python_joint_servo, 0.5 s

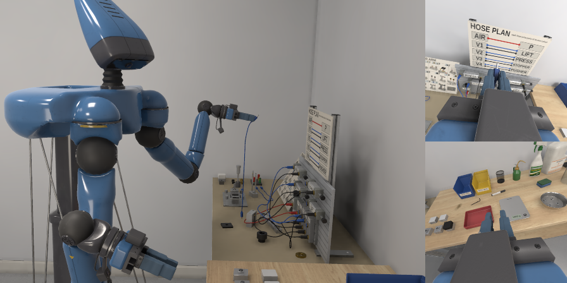R joints 72 9 139 70 -103 -32, 378 -468 348, 92 13 -38, 14 -99 0, 19. L joints 75 48 110 61 -89 -20, 411 695 558, 96 20 -17, 21 -98 0, 14. Torso joints 671. Base. Camera 636 -1305 785, -20 97 -17, 98 21 3
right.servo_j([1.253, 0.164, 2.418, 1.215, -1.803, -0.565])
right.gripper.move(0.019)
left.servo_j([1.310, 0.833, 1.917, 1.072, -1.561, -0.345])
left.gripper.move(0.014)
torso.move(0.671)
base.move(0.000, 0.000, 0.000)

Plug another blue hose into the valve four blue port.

right.servo_j([1.254, 0.163, 2.417, 1.216, -1.802, -0.566])
left.servo_j([1.308, 0.704, 2.111, 1.073, -1.594, -0.287])
left.gripper.move(0.000)
